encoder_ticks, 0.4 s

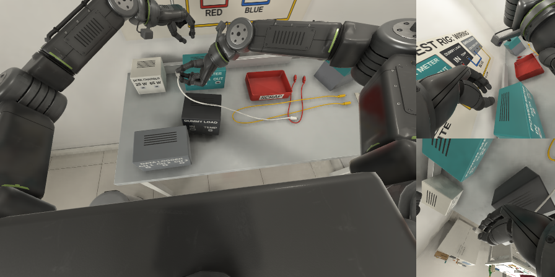R joints 89 37 -99 97 126 -41 136, 518 31 198, 7 100 -5, -12 -4 -99, 3, tips 12 31 105, 20 46 105, 5 47 105, -8 36 47, -18 35 43. L joints 75 25 -67 71 101 -47 -34, 642 -4 228, 16 -36 -92, -37 84 -39, 16, tips 13 -25 104, 20 -53 105, 5 -53 105, -8 -34 55, -18 -33 50. Torso joints 731. Base. Head -7 64. Camera 116 -8 559, 43 -5 -90, -12 -99 0
3056,2469,916,3146,3479,1585,3600,3,12,31,105,20,46,105,5,47,105,-8,36,47,-18,35,43,2906,2334,1283,2858,3202,1511,1659,16,13,-25,104,20,-53,105,5,-53,105,-8,-34,55,-18,-33,50,731,0,0,2048,1970,2779

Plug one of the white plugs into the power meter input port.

3012,2454,909,3033,3496,1604,3558,0,16,52,96,17,35,100,4,39,101,-8,36,46,-18,34,43,2906,2334,1284,2858,3203,1511,1658,16,13,-25,104,20,-53,105,5,-54,105,-8,-34,56,-17,-33,50,731,0,0,2048,1970,2779
